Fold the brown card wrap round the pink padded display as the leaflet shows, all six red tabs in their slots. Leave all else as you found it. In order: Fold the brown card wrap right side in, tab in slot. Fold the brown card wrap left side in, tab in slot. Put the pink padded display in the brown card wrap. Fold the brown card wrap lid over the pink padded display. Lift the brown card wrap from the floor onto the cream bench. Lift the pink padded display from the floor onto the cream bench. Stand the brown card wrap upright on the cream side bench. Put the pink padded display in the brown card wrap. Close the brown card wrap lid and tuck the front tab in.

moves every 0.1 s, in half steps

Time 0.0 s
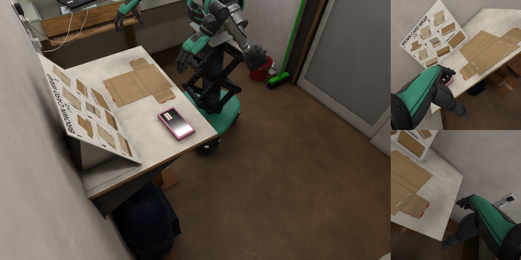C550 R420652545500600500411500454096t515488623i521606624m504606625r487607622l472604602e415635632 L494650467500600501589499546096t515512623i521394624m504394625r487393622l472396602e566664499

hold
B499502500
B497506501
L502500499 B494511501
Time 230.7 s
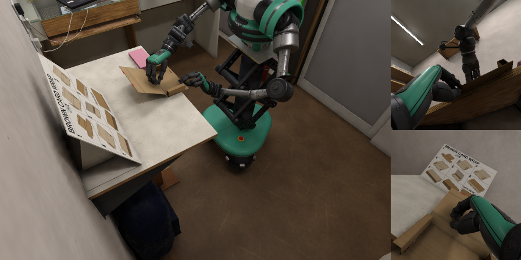C550 R455673469485589456432458439006t515536625i524558625m506558625r490541566l478539559e482671585 L483686481411494455492600503000t515457624i524448626m504446625r490457556l478458550e589680462

hold
hold
Rm501500500
hold
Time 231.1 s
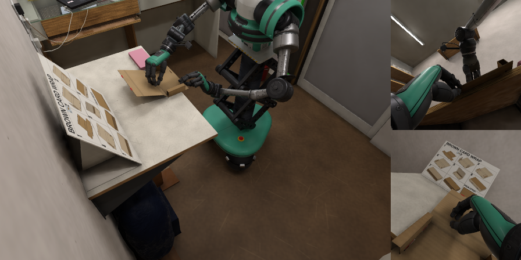C550 R455673468487589457432460438007t515536625i524558625m506559625r490541566l478539559e482670584 L483686481411494455492600503000t515457624i524448626m504446625r490457556l478458550e589680462

hold
hold
hold
R507488510
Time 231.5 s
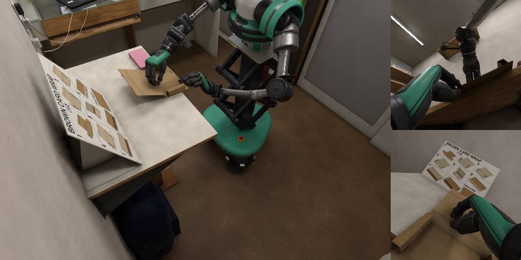C550 R455673468487589457432460438006t515536625i524558625m507558625r490541566l478539559e482670584 L483686481411494455492600503000t515457624i524448626m504446625r490457556l478458550e589680462

R517474523
R519468535503502496500
R518470541504504495500
R516476542504504495500 L500500500
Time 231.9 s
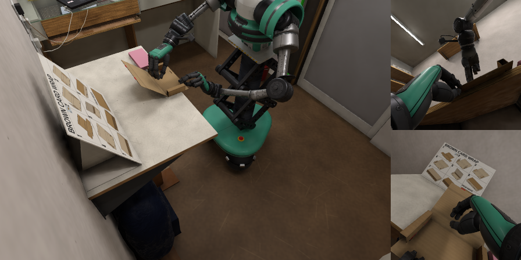C550 R459668475487590459430462439007t515536625i524558625m507559625r490541566l478539559e480671588 L483686481411494455492600503000t515457624i524448626m504446625r490457556l478458550e589680462

R514480538504502495500
R512482534504502495500 Lt503472486m501513493
R511484528505502497500
R507490517504502498500
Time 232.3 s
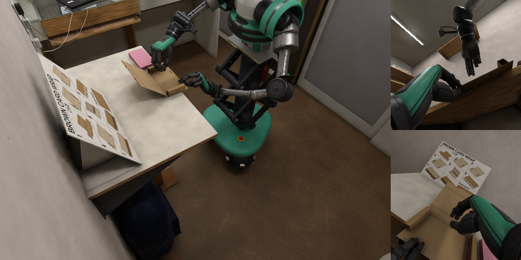C550 R462664482489592461428466439007t515536625i524558625m507559625r490541566l478539559e479671591 L483686481411494455492600503000t515457624i524448626m507446625r490457556l478458550e589680462

hold
hold
hold
hold
R479498525509504495500t500495500i500505501m499504500
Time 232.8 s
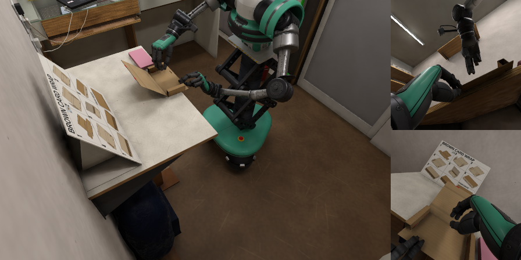C550 R462664483489592462428467439007t515536625i524558625m507559625r490541566l478539559e479670591 L483686481411494455492600503000t516457624i524448626m507446625r490457556l478458550e589680462

R458494552515508490500t500489500i500511501m499510500e481482524
R445492566517510486500t500484500i500515500m500515500e478476530
R445492566518510488500t500482500i500516500m500517500
R446494564518510488500t500482500i500517500m500517500
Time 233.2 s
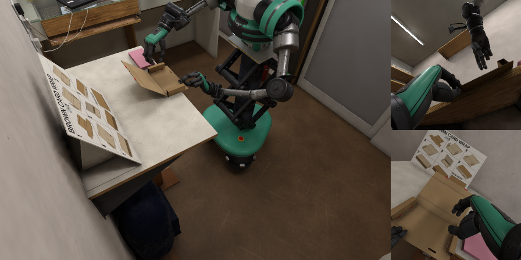C550 R454663494494596471422478441032t515524625i524570626m506571625r490541566l478539559e475666596 L483686481411494455492600503000t516457624i524448626m507446625r490457556l478458550e589680462

R448494563518512488500t500482500i500518500m500517500
R446494564520512487500t500482500i500518500m500517500
R447498565518510488500t500482499i500518499m500517499
R448506563515508490500t501484498i500514499m500516500
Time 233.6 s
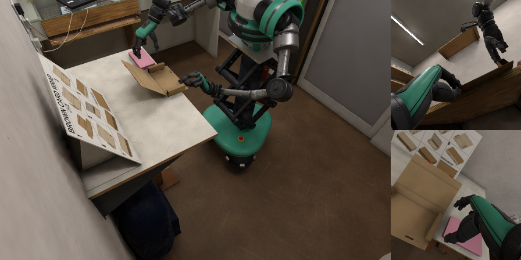C550 R442662510503599486416494446083t515498625i524597626m506596625r490541566l478539559e473663601 L483686481411494455492600503000t516457624i524448626m507446625r490457556l478458550e589680462

R448516560512506493500
R453524551i500504499
R461528542
R472524531
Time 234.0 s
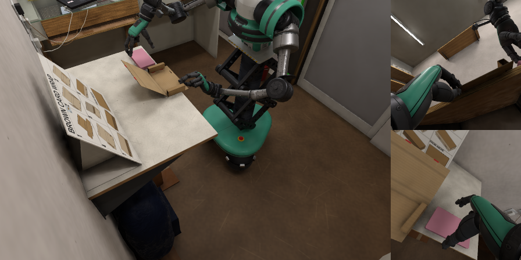C550 R432667521506599491414500448096t515488623i524605624m506606626r490541566l478539559e472663608 L483686481411494455492600503000t516457624i524448626m507446625r490457556l478458550e589680462

R478518523
R488508511
hold
R500500500
hold
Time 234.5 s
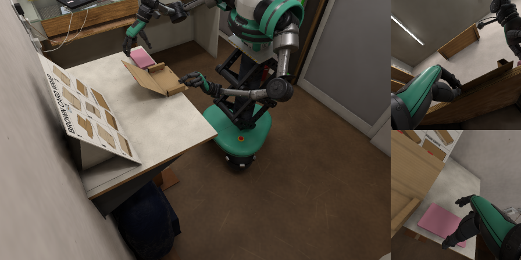C550 R429669524505599491414500448096t515488623i524606624m506606626r490541566l478539559e472664611 L483686481411494455492600503000t516457624i524448626m507446625r490457556l478458550e589680462

R500500500
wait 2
R501520502t500502501i500497501m500499500
R503540505500498500500t500506502i499495502m500497500r500500498l501501499
R503548505t500501501i500498501m500499500r500499500l501500500e507518521
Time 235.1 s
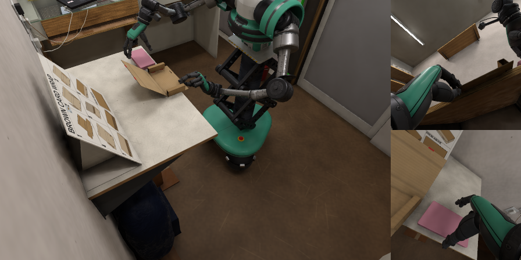C550 R430673524505599491415500448096t516490624i524603625m506605626r490541565l479539559e473667612 L483686481411494455492600503000t516457624i524448626m507446625r490457556l478458550e589680462

R499540503i500501500r500500501
R500534500l500500501
R500526500
hold
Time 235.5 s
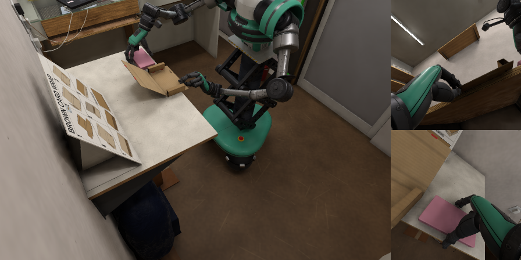C550 R430680525505599491415499447096t516489623i524603625m506604625r490540566l479539560e474669615 L483686481411494455492600503000t516457624i524448626m507446625r490457556l478458550e589680462

R501508502
hold
Rm500499500
Rt499505501i500499500m500497500
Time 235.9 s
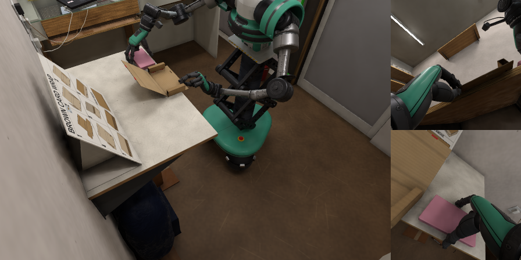C550 R430680525504599490415499447096t516489623i524603625m507605625r490540566l479539560e474669615 L483686481411494455492600503000t516457624i524448626m507446625r490457556l478458550e589680462

Rt499510501i500493500m500491500
Rt500513501i500490500m500487501
Rt500508501m499486501
Rt500494499i500491499m499487501
